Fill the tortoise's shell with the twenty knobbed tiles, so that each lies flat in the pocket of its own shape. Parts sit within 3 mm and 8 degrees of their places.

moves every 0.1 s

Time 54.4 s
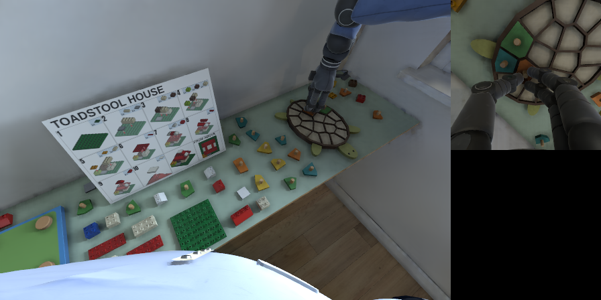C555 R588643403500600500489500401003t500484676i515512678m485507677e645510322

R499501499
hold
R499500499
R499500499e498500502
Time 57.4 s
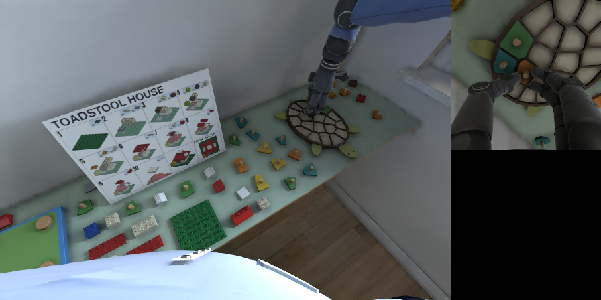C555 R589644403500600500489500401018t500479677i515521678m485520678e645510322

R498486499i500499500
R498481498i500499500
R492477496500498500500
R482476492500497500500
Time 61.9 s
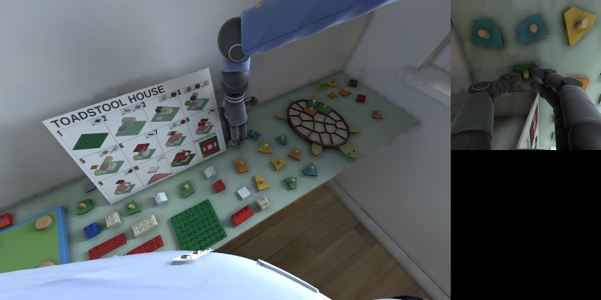C555 R508648368500600500538500407018t500479677i515520678m485520678e600508348

R499500499
Rt500505500i500495500m500495500
Rt500506500i500494500
Rt500506500i500494500m500495500
Rt500506500i500494500m500494500
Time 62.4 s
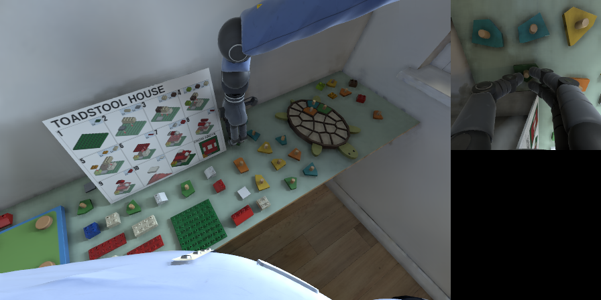C555 R508648368500600500538500407008t500484677i515515679m485515678e600508348

Rt500506500i500497500m500495500
Rt500501499i500499499m500494499
Rm500494500
Rt500506498i500494498m500498499
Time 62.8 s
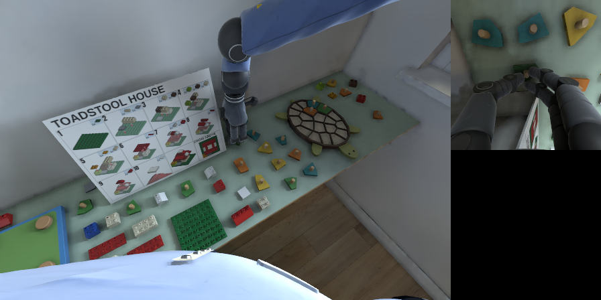C555 R508648368500600500538500407003t500486677i515514678m485508678e600508348

Rt500510497i500491498m500497498
Rt500512496i500489497m500496497
hold
Ri500489496
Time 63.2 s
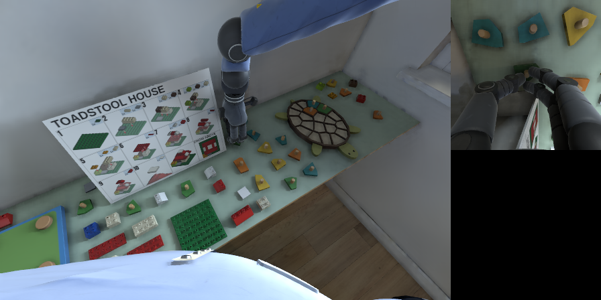C555 R508648368500600500538500407000t500488677i515514679m485504675e600508348

R499499500
R499495499
R499490499
R499483499e502488495
R500477499
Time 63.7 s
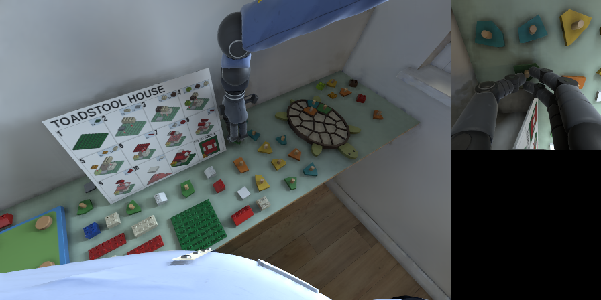C555 R508644367500600500538500407000t500489677i515514679m485504675e600505347

R507471502500499500500
R516469505500497500500
R528477511500496500500
R537489514500496500500e528492485
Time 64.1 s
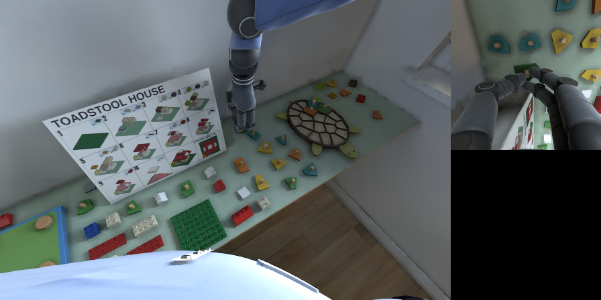C555 R515633370500600500541500409000t500489677i515514679m485504675e608498341

R542496516500495500500
R542498516500495499500
R541499515500495499500
R541498514500495499500
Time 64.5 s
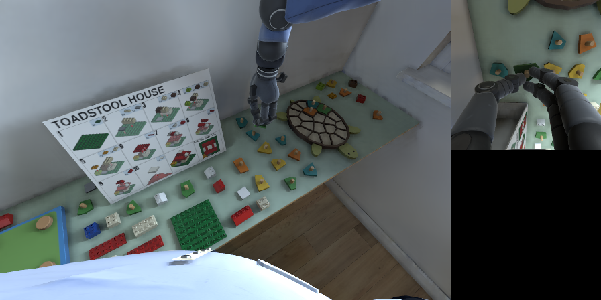C555 R533633377500600500548500412000t500489677i515514679m485504675e620497334

R542497515500495500500e525499484
R542498516500494500500
R541498516500494499500
R542499515500495499500
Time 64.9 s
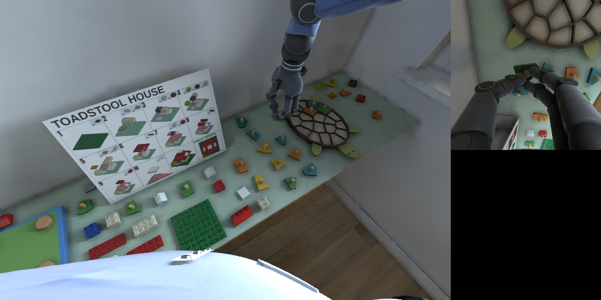C555 R551632384500600499555500417000t500489677i515514679m485504675e630496327

R542498515501495499500
R542498515501495499500e518500486
R541498515500495500500
R540499515500496500500e520510490
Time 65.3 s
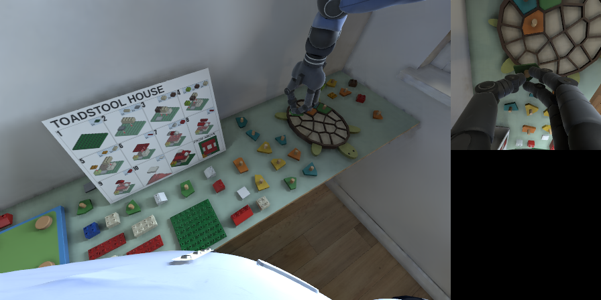C555 R570632391499600499561500421000t500489677i515514679m485504675e639496321

R534506513500497499500e521522494
R527513510501497499500t500508496i500488495
R515517505
R506513502
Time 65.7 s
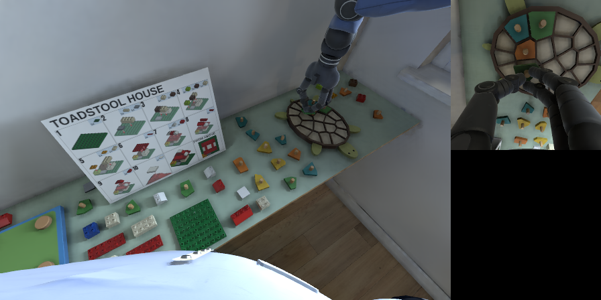C555 R582636395499600500564500424000t500489676i515514679m485504675e645503319

R500511499500500499500
R499508499
R499505499
R500503500
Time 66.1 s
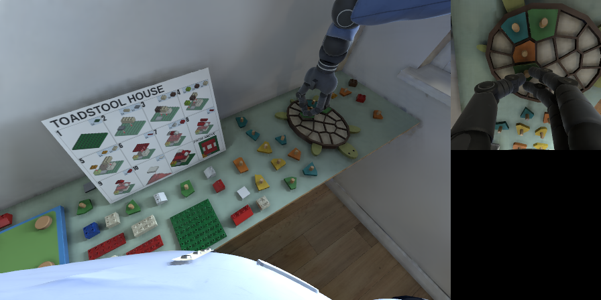C555 R582641395500600499564499424000t500489676i515514679m485504675e645506320

hold
R499499499
hold
hold
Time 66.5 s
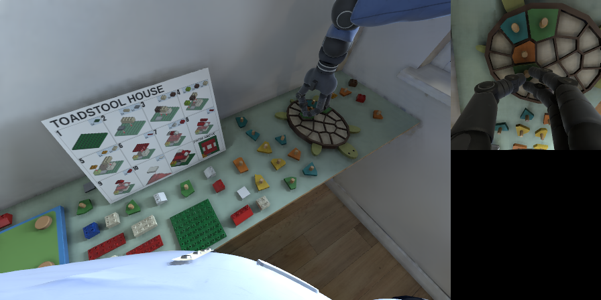C555 R582641395500600500564500424000t500489676i515514679m485504675e645506320

hold
hold
hold
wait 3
R498499499500501500500
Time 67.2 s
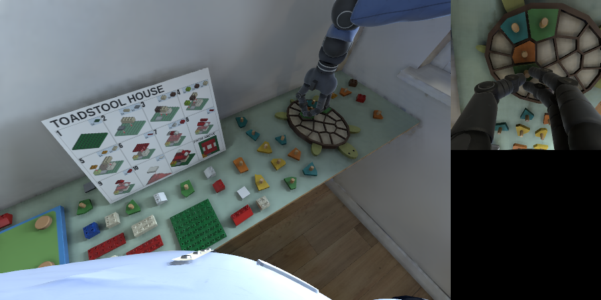C555 R582641395500600500564500423000t500489676i515514679m485504675e645506320

R498500499500503500500
R498500499500503500500
R499500498500503500500
R499500498
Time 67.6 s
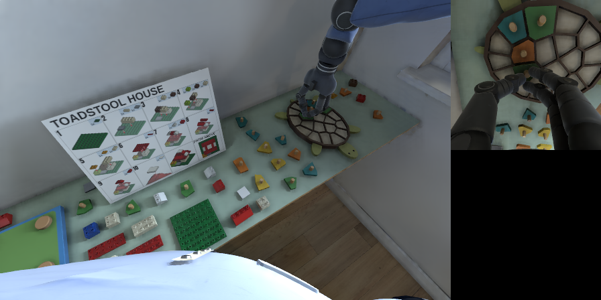C555 R582642395500600499561499421000t500489676i515514679m485504675e645507320

R499501499t500508497i500487495
hold
R499500499
R499500499
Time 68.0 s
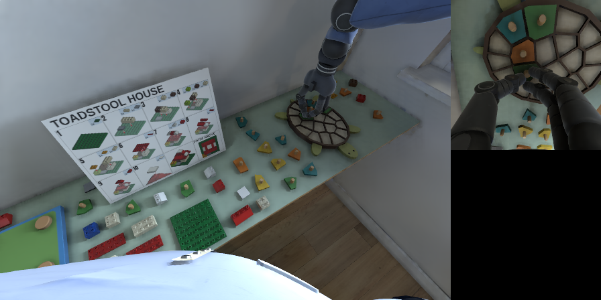C555 R582642395500600499561500421000t500489676i515514679m485504675e646507321

R499501499
hold
R499500500
R499500500
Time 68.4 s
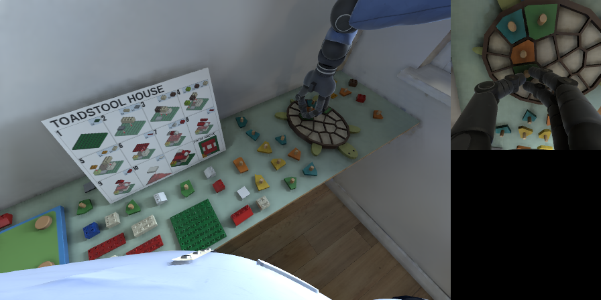C555 R582643395500600499561500421000t500489676i515514679m485504675e646508321

R499501499
hold
R499500499
hold
